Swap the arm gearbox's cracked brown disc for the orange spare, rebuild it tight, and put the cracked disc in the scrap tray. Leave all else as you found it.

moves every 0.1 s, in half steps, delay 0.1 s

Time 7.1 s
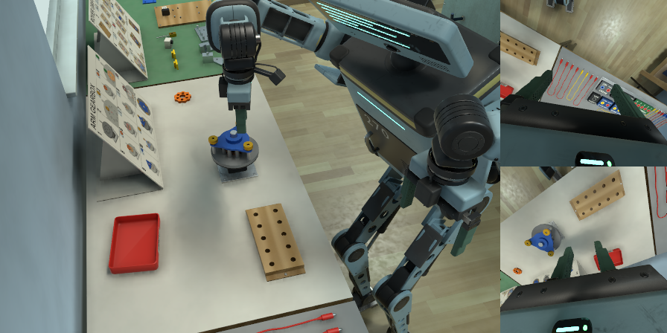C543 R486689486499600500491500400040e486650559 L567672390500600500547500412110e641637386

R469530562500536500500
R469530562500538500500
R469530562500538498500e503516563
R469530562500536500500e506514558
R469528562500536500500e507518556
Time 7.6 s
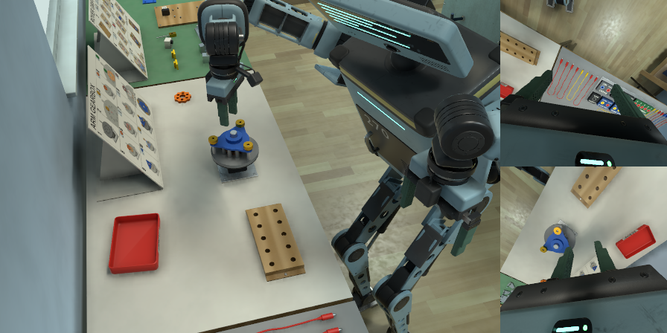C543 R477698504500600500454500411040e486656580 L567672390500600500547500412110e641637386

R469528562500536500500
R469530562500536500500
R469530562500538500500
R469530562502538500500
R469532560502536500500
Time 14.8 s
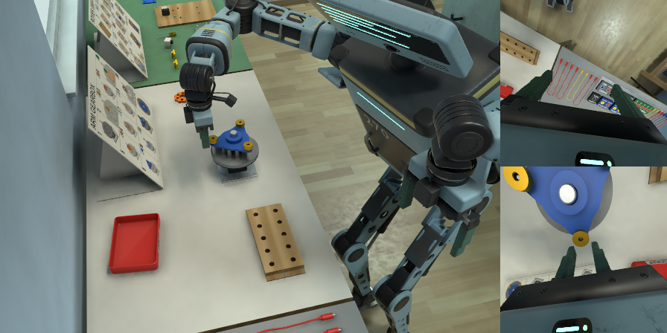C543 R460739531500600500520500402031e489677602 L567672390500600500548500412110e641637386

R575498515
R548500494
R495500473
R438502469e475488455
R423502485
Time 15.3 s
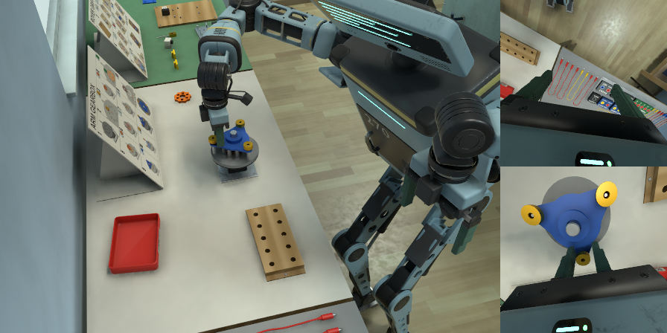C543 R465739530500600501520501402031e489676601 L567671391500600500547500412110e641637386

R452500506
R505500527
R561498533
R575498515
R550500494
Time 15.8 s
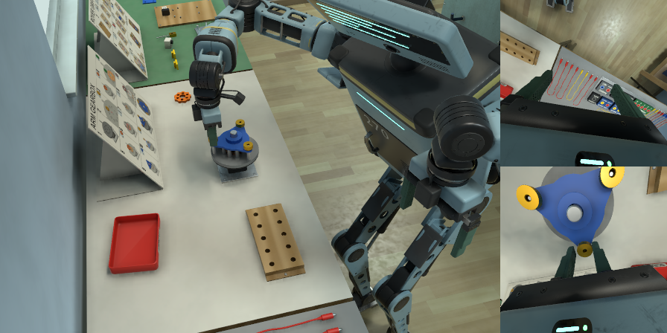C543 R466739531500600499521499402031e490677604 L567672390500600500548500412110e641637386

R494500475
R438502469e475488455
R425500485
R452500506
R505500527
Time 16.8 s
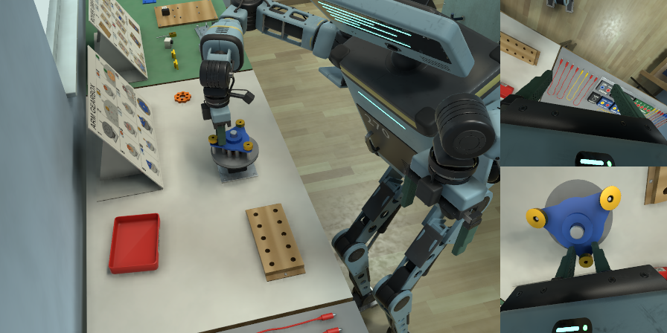C543 R469739530500600500520500402031e490677603 L567671391500600500547500412110e641637386

R425500485
R452500506
R505500527
R561498533
R575498515
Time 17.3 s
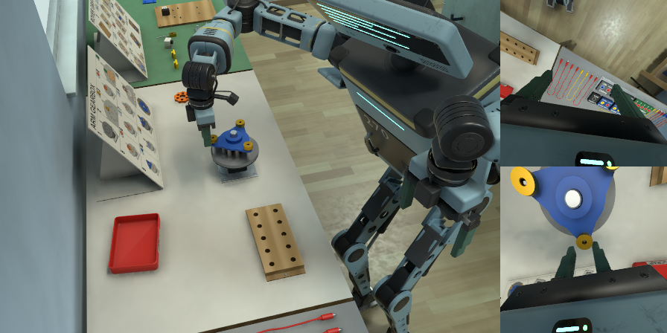C543 R464739531500600499521499402031e490677604 L567672390500600500548500412110e641637386

R548500494
R495500473
R439500467e475488455
R425500485
R452500506
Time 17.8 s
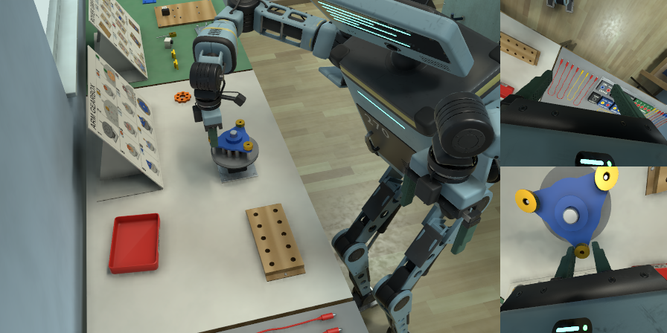C543 R461738529500600501520500402030e488676600 L567671391500600500547500412110e641637386

R505500527
R559500533
R573500515
R546500494
R503500480
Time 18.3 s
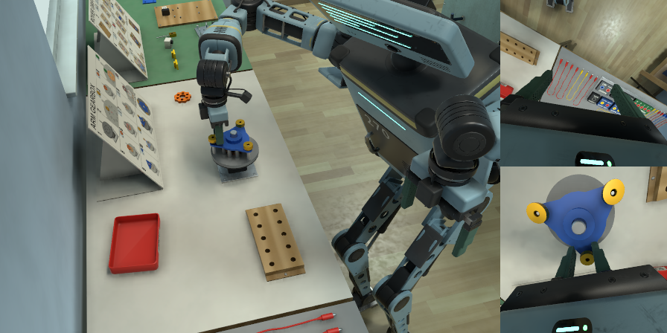C543 R470738531499600500520500402030e491677605 L567671390500600500547500412110e641637386

R468502488e489494484
R461500501e493494491
R479500502e499496496
hold
hold
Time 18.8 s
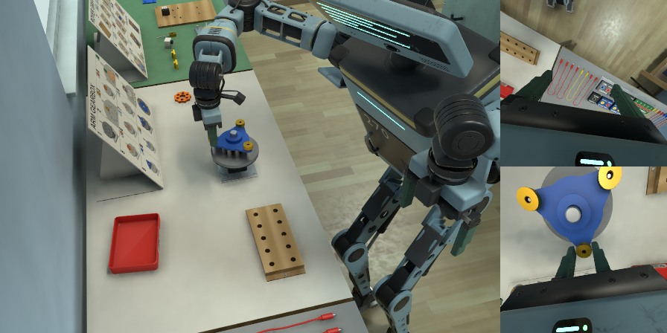C543 R464739530500600500521500402030e490676603 L567671390500600500547500412110e641637386

hold
hold
R500500500500500500470
hold
hold
hold
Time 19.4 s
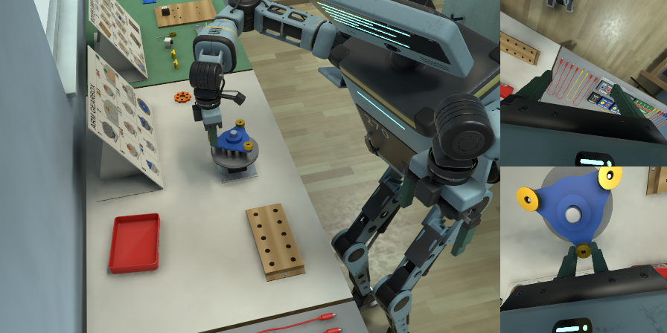C543 R464739530500600500521500402025e490676603 L567671390500600500547500412110e641637386

R500498500
R500494500
R500492500
R500494500
hold
hold
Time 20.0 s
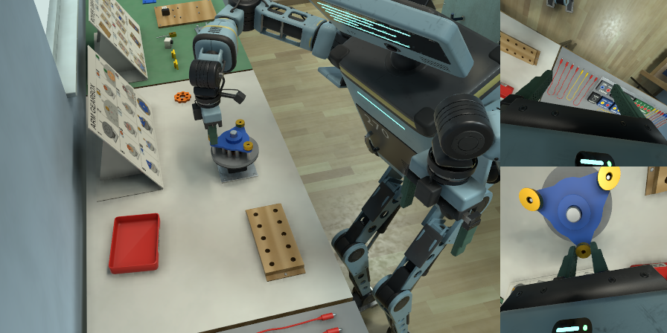C543 R464737530500600500521500402025e490676603 L567671390500600500547500412110e641637386

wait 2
R500484500
R500466498500502500500
R502458490500516500500
R505464481500528500500
R509494461500534500500
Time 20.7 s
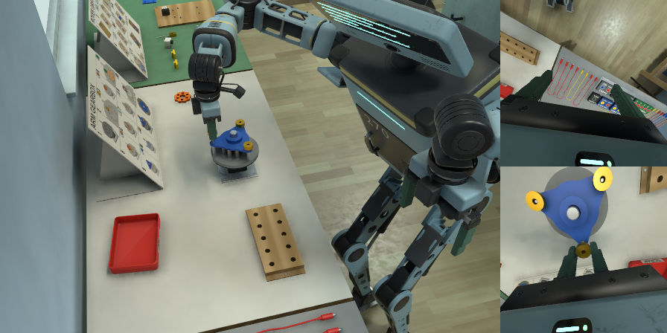C543 R465732530500600500515500401025e490674602 L567671390500600500547500412110e641637386

R514528444500538500500
R516550434500538500500e474500441
R514556429500538500500
R516556430500538500500
R516556430500538500500
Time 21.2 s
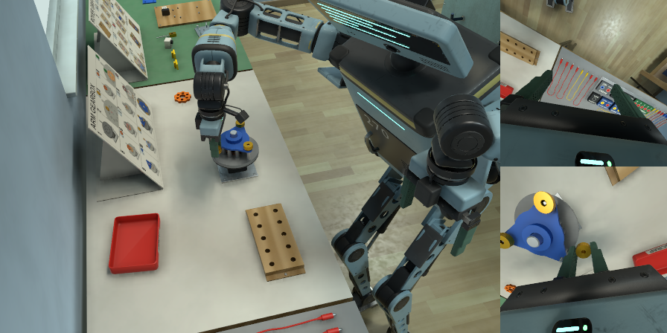C543 R468740513500600501477501403025e482674585 L567671390500600500547500412110e641637386

R516558432500538500500
R516558434500538500500
R514564444498538500500e489522437
R509568459498538502500
R504564478500530502500
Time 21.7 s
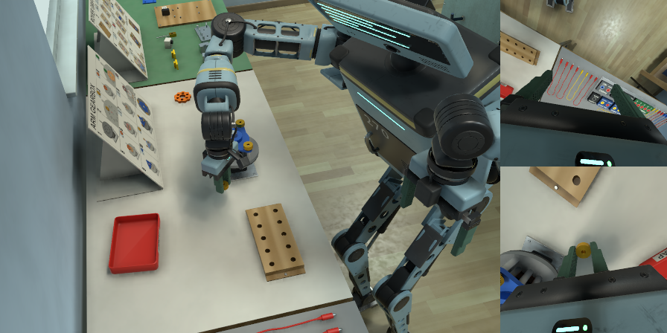C543 R472757495500600501444501417025e478681567 L567672390500600500547500412110e641637386

R501554492500522500500
R500540500500512500500
R500526500
R500512500
hold
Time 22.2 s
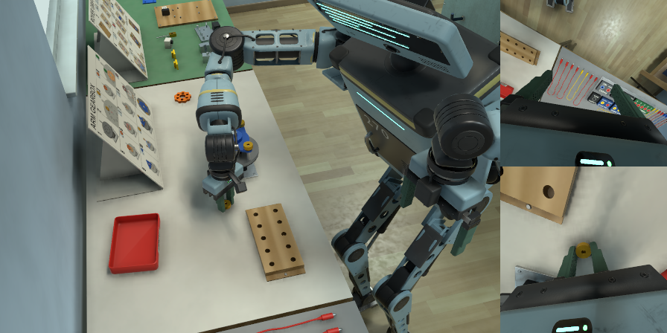C543 R472768494500600501433501426025e478686565 L567671390500600500547500412110e641637386

hold
hold
hold
R500502500500500500514
hold
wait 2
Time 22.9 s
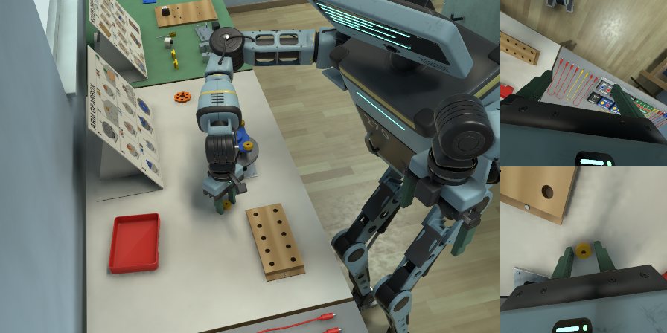C543 R472769494500600501433501426039e478686565 L567672390500600500547500412110e641637386

R500490500500502500500
R500476500500508500500
R500454500500514500500
R500430500500522500500
R500414500500526500500
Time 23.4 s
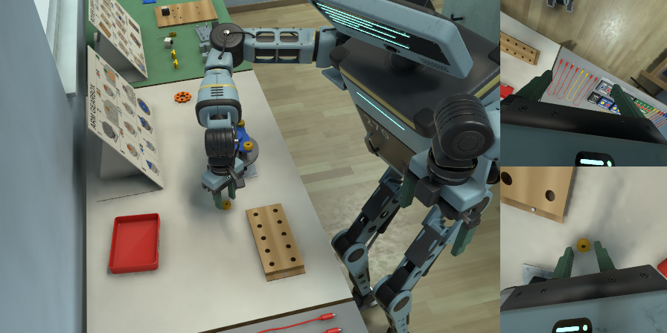C543 R472761494500600501428501431039e478684566 L567671390500600500547500412110e641637386

R502410500500528498500e506450511
R503412507500528498500
R504414515500528500500
R507430540500528500500
R514452571500528500500
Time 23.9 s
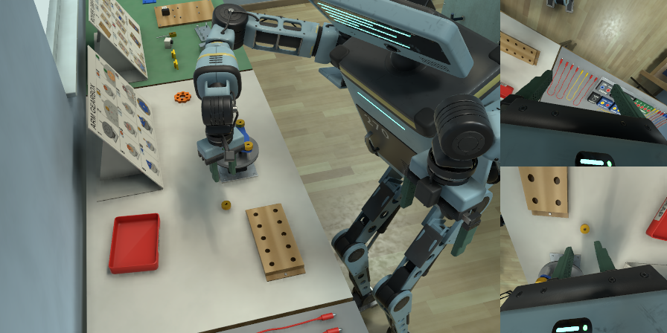C543 R473736498500600501411500455039e480670573 L567672390500600500547500412110e641637386

R518472596500528498500
R520480605500528498500
R522482605502528498500e538504606
R522484605502528500500e547506604
R520484605500528500500e554516599
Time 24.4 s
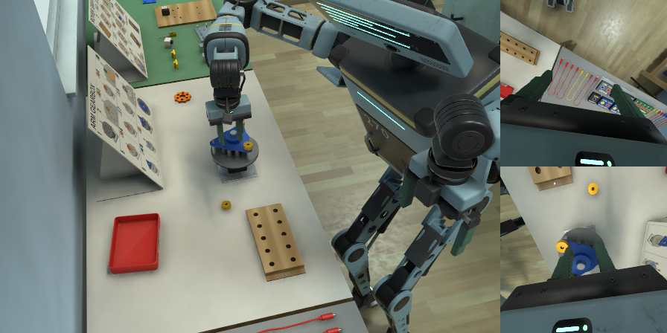C543 R479730525500600500402500480039e490671601 L567672390500600500547500412110e641637386

R522484607500528498500
R520498595502528498500
R514520573502528498500
R508540548502524498500
R504548523502516500500
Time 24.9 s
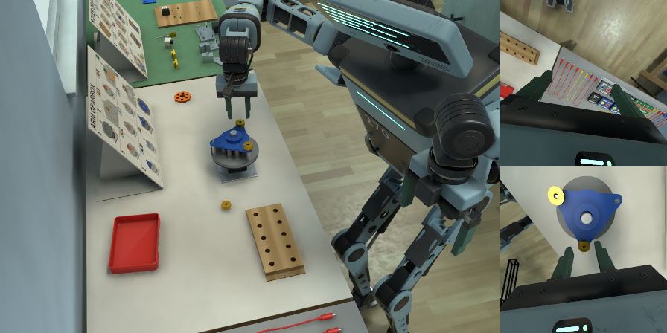C543 R484731546501600500400501504039e502678619 L567671390500600500547500412110e641637386

R501544506500510500500
R500532500
R498520500
hold
hold
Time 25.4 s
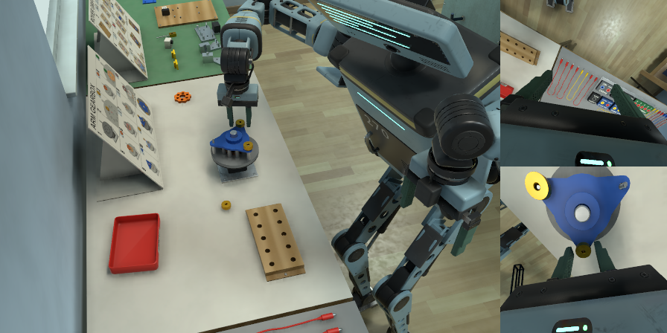C543 R484740548501600500401501511039e504682622 L567671390500600500547500412110e641637386

hold
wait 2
R500500500500500500460
hold
hold
R500500500
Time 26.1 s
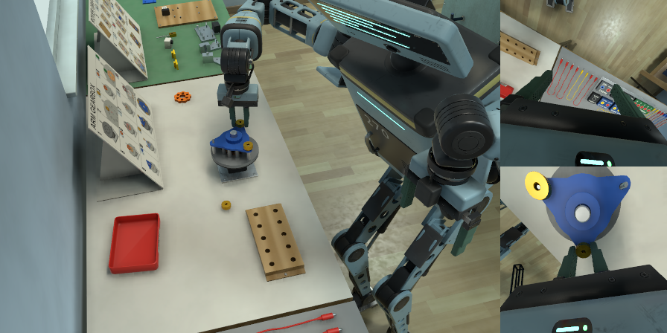C543 R484740548501600500401501510025e504682622 L567671390500600500547500412110e641637386

R500500500500484500500
R500500498500456500500
R500500498500426500500
R500500498498404500500e498496500
R500500498498394500500
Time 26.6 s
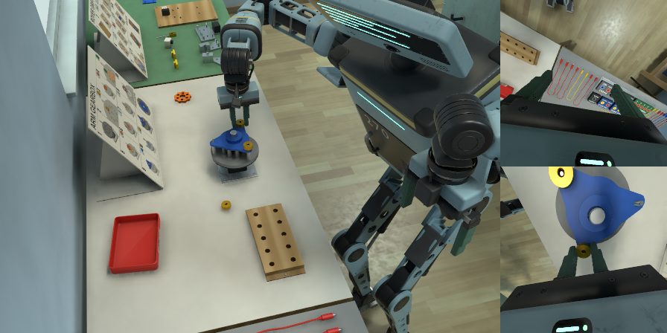C543 R484739548501600501404501470025e504682621 L567671390500600500547500412110e641637386

R502500498498392500500
R502500498498400500500
R502500498498414500500
R502500498500442500500
R502500498500474500500
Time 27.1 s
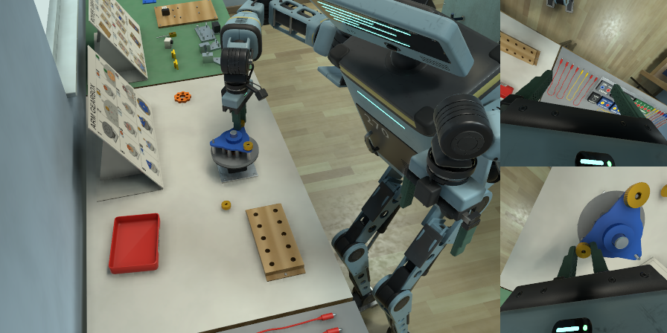C543 R484739548501600501466501406025e504682621 L567671390500600500547500412110e641637386

hold
hold
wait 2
R502500498500500500510
R502500498500500500505
hold
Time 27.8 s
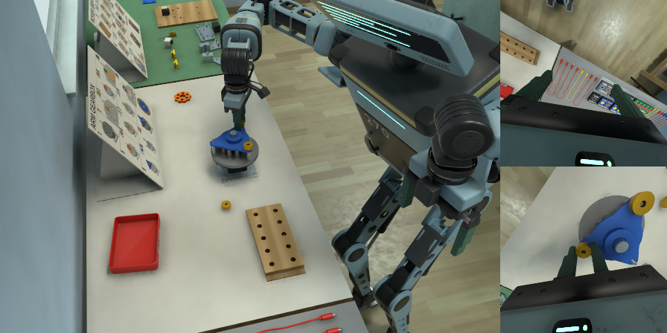C543 R484739548501600501469501405032e504682621 L567671390500600500547500412110e641637386

hold
R512500502
R536498504
R536498494e504492503 Le500500502
R516500478500500498500
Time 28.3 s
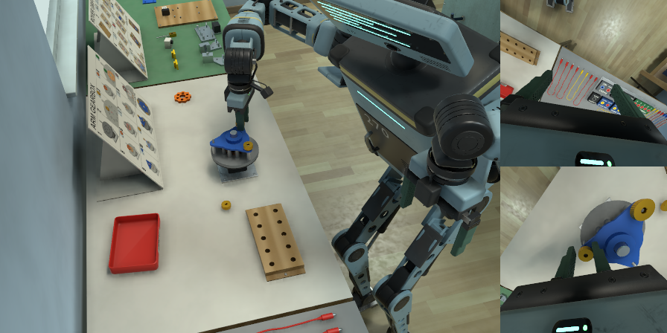C543 R488739547501600501469501405030e504682622 L567672390500600500548500412110e641637386

R473498479
R430500504
R426500526
R458500529
R517500519
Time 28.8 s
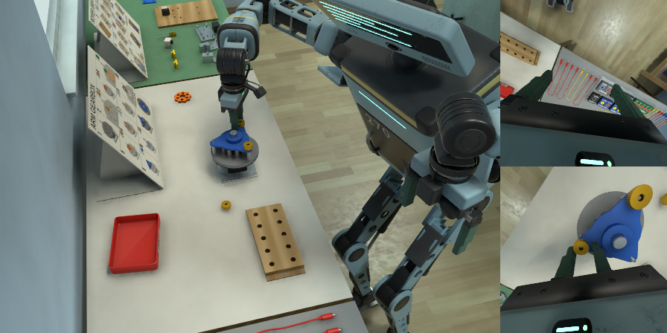C543 R479739549502600501469501405030e504682622 L567671391500600500547500412110e641637386

R568498496
R571498476
R540500470
R481500478
R431500502e490490488 Le500502500
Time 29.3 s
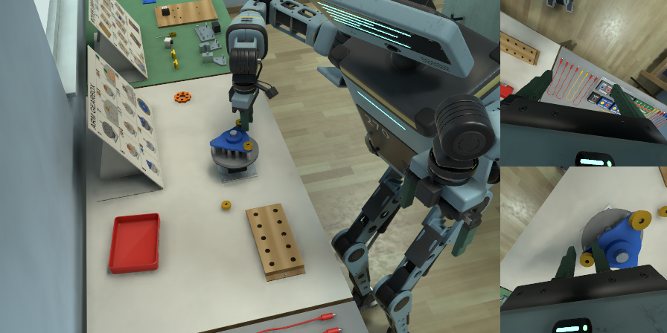C543 R489739545501600501469501405030e502681620 L567671390500600500547500412110e641637386

R426500526
R458500529
R517500519
R568498496
R571498476
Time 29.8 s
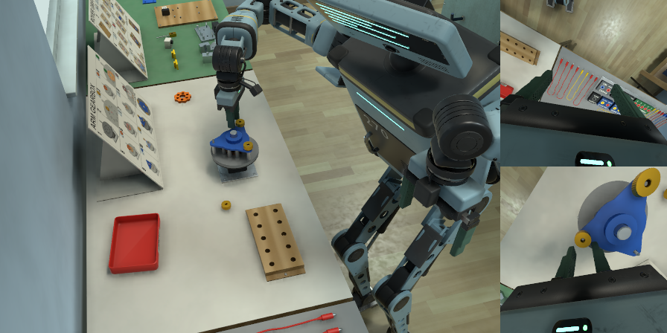C543 R481739549500600500469500405032e505682623 L567672390500600500548500412110e641637386

R540500470
R483500479
R431500502
R426500526
R458500529
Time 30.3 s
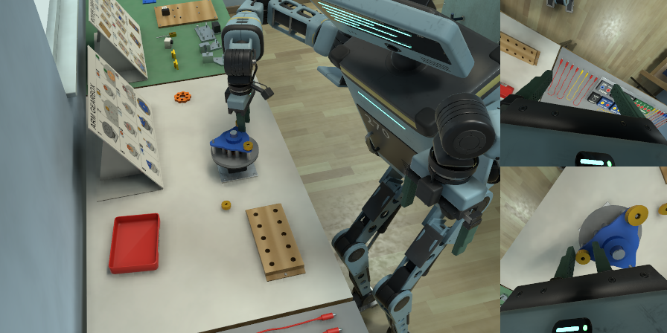C543 R482739548502600502468502405031e503681620 L568671391500600500547500412110e641637386

R517502519
R568500496
R574498474e493492493
R540498470e478480476 Le500496502
R481500478
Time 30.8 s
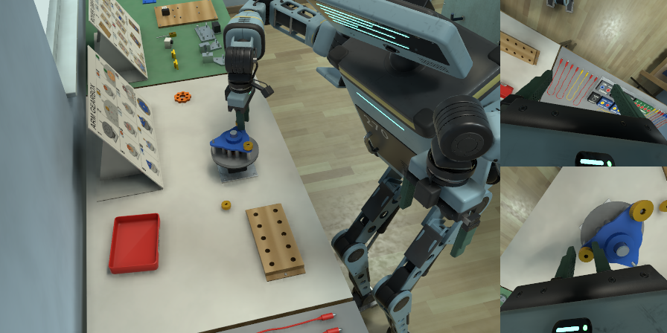C543 R489739546501600501469501405030e503681621 L567671390500600500548500412110e641636386

R430502504
R426500526
R458500529
R517500519
R568498496
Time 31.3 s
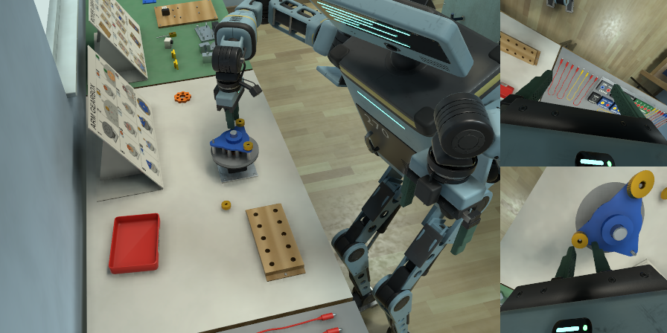C543 R479739550502600501469501405030e504681622 L567671390500600500547500412110e642637387

R573498476
R540500470
R481500478
R431502502
R427500524
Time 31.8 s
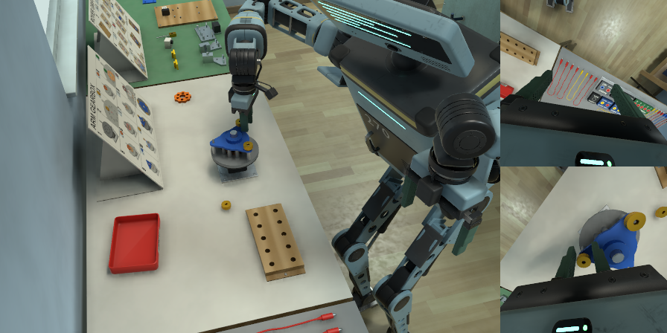C543 R487739546502600502469503405032e502681620 L567671390500600500547500412110e641636387

R458500529
R517500521
R570500496
R574500474e493488493 Le500502500
R540500470
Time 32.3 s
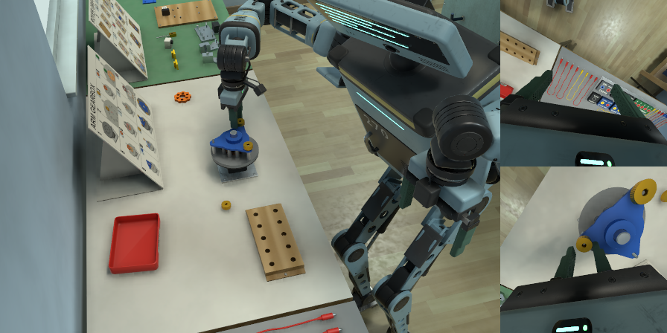C543 R484739548500600500469500405031e505683623 L567672390500600500548500412110e642637387

R481498478
R431500502
R426500526
R458500529
R517502519
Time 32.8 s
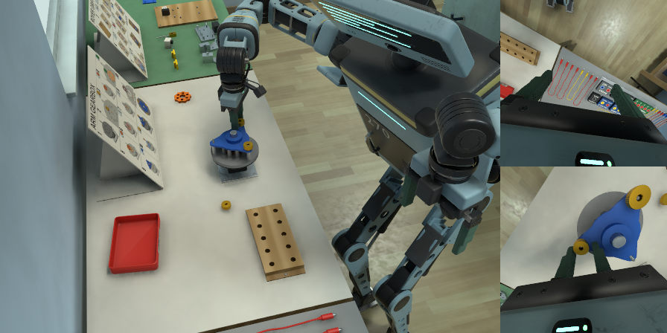C543 R479738549502600501469501405030e504681622 L567671391500600500547500412110e641637387

R568500496
R571498476
R536500470
R491500480
R466500508
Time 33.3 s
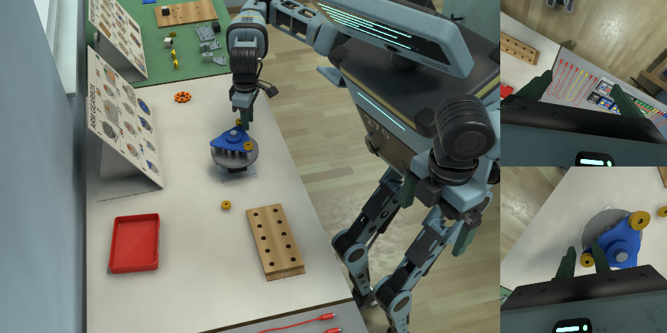C543 R489738545501600500469501405030e502681620 L567671390500600500547500412110e641637387

R470500521
R482500511
hold
hold
hold
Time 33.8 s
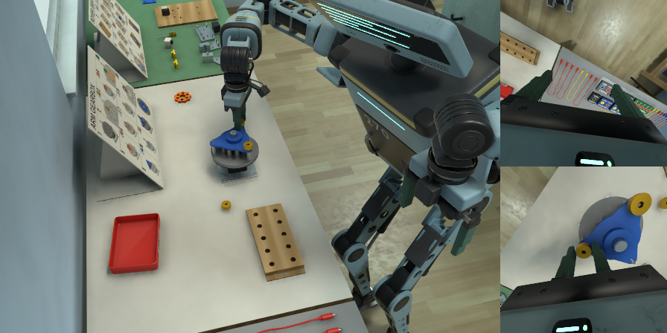C543 R484738547501600501469501405030e504682621 L567671390500600500547500412110e641637387

hold
R500500502500500500470
hold
hold
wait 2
R500494498
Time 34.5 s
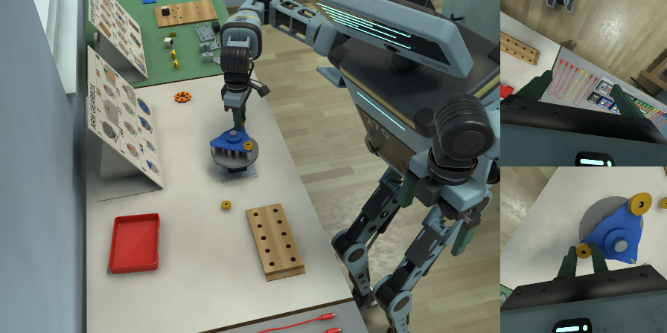C543 R484738548501600501469501405026e504682622 L567671390500600500547500412110e641637387

R501490496
hold
hold
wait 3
R500484498
R500468500
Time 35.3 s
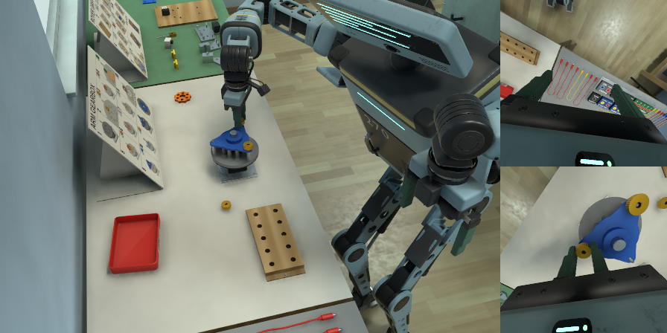C543 R484737547501600501469501405026e504681621 L567671390500600500547500412110e641637387

R499460508500502500500
R495464519500506500500
R487494540500508500500
R480530559500508500500
R476552571500508500500
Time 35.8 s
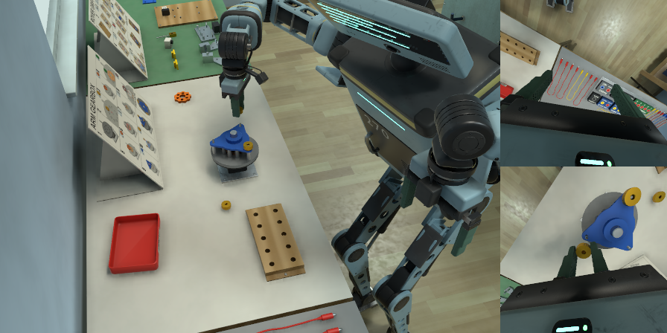C543 R482731554501600500465501406026e510684627 L567672390500600500547500412110e641637387

R475562573502508500500
R478574567502508500500
R483584554500508502500
R491590531500508502500
R496592510500508500500
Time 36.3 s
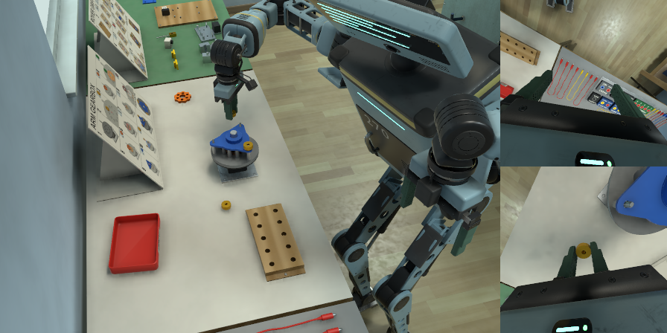C543 R477749570501600500459501409026e519689633 L567671390500600500547500412110e641637387

R500576500500506500500
R500554500
R500534500500502502500
R500522500
R500512500
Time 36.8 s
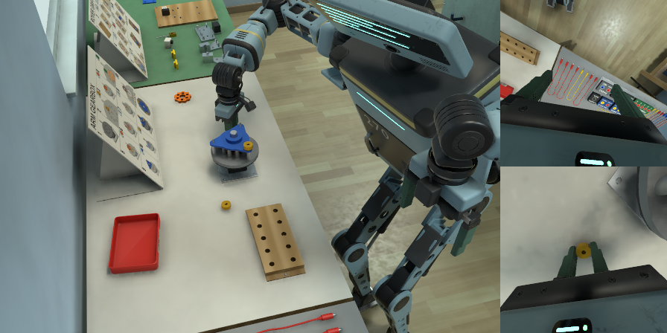C543 R477767571501600500455501411026e517690632 L567671390500600500547500412110e641637387

hold
hold
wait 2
R500502498500500500514
hold
hold
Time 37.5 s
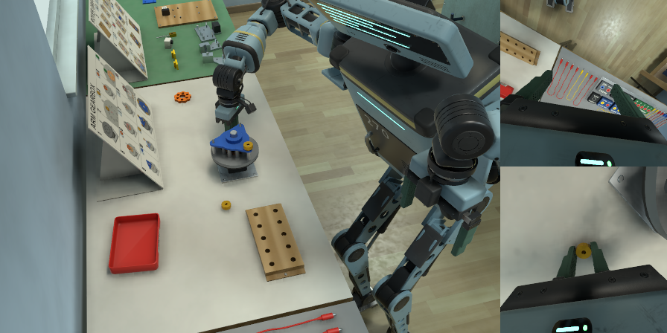C543 R477768571501600500454501411040e517690632 L567672390500600500547500412110e641637387

hold
R500490500
R500476500
R500454500500502500500
R500430500500504500500
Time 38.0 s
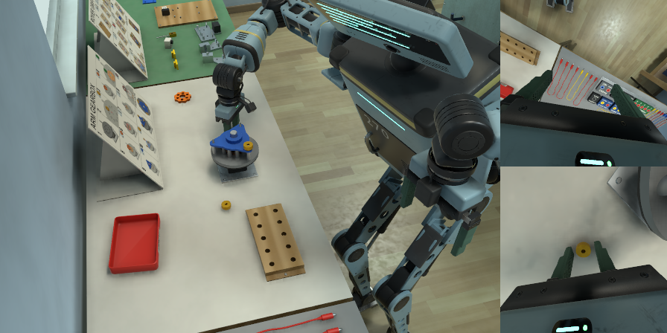C543 R477765571501600500454501411040e518690632 L567671390500600500547500412110e641637387

R500418500500504500500
R500414500500504500500
R500414498500506498500
R503412496
R506422477500504500500
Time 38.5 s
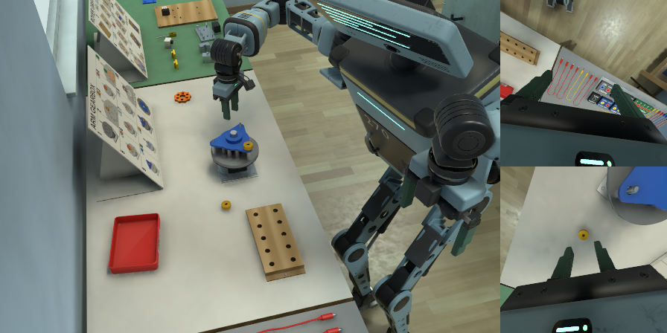C543 R477742571501600500450501413040e520688634 L567671390500600500547500412110e641637387

R515444448500504500500
R522462421502506498500
R525478405
R526486399500504500500e429466439 Le498500500
R528488397498504500500e431462429
